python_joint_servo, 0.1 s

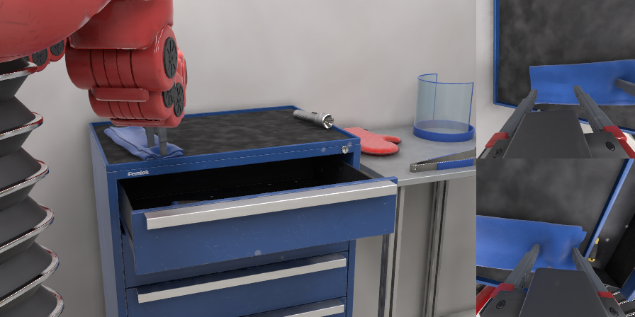R joints -16 31 -11 3 -1 -34 70, 642 151 981, 4 -3 -100, -53 -85 0, 66. L joints 46 33 -22 4 5 -33 -33, 741 307 1035, 22 2 -98, -53 -84 -13, 76. Torso joints 694. Camera -561 -686 1399, 85 43 -30, 45 -89 -1
right.servo_j([-0.273, 0.549, -0.199, 0.044, -0.021, -0.600, 1.229])
right.gripper.move(0.066)
left.servo_j([0.808, 0.570, -0.387, 0.065, 0.085, -0.570, -0.581])
left.gripper.move(0.076)
torso.move(0.694)

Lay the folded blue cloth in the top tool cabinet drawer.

right.servo_j([-0.258, 0.544, -0.209, 0.051, -0.026, -0.604, 1.232])
right.gripper.move(0.063)
left.servo_j([0.805, 0.571, -0.385, 0.064, 0.086, -0.569, -0.582])
